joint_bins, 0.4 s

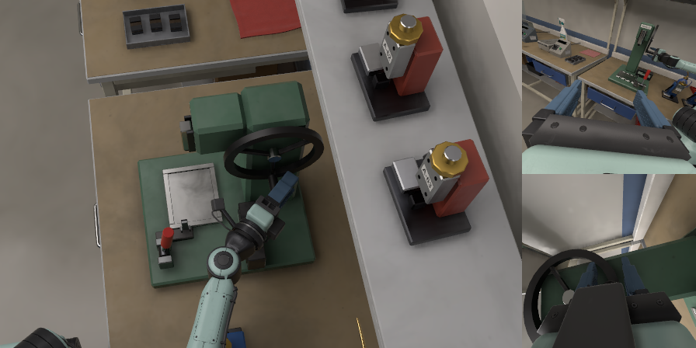R joints -41 -59 -64 109 20 -24 7, 196 -719 1101, 70 -71 -6, 0 8 -100, 46. L joints -26 -27 -18 133 61 48 75, 247 61 1159, 38 -90 -20, -92 -39 2, 94. Torso joints 280. Camera -361 -520 2413, 41 -10 -91, -17 -98 3

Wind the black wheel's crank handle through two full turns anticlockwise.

128 128 128 128 128 129 128 58 128 128 128 128 128 128 128 255 128
